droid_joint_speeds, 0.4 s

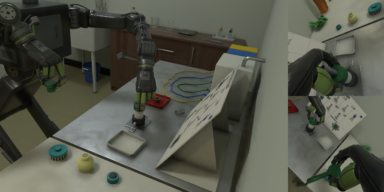R joints 68 75 -42 144 -100 87 -129, 341 -232 224, -1 0 -100, 97 26 -1, 30, tips 15 23 124, 24 68 126, 6 69 125, -10 43 56, -22 42 51. L joints 90 26 -99 83 96 -44 -8, 547 12 91, 0 0 -100, -46 89 0, 37, tips 14 -19 124, 24 -72 125, 7 -71 125, -10 -43 56, -22 -42 51. Torso joints 377. Base. Camera 910 -747 563, -37 81 -46, 89 45 7

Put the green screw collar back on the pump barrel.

[0.00, 0.00, 0.00, 0.00, 0.00, 0.00, 0.00, 0.84, 0.000, 0.000, 0.000, 0.000, 0.000, 0.000, 0.000, 0.000, 0.000, 0.000, 0.000, 0.000, 0.000, 0.000, 0.000, -0.27, -0.33, 0.49, -0.85, 0.74, -0.92, -2.02, 0.76, 0.000, 0.000, 0.000, 0.000, 0.000, 0.000, 0.000, 0.000, 0.000, 0.000, 0.000, 0.000, 0.000, 0.000, 0.000, 0.000, 0.000, 0.000, 0.000]
